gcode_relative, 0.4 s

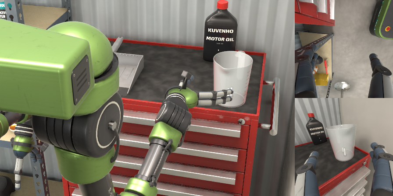R 709 -363 1056, 84 -53 -9, -53 -85 0, 126, tips 0 -75 146, 12 74 147, -12 74 147. L 600 221 706, 0 0 -100, -100 0 0, 126, tips 0 75 145, 12 -74 147, -12 -74 147. Camera -558 -512 1762, 83 22 -51, 25 -97 -1

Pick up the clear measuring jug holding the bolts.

T1 G91 G1 X0.1 Y0.2 Z-0.8
T2 G91 G1 X0.1 Y-0.7 Z-6.9
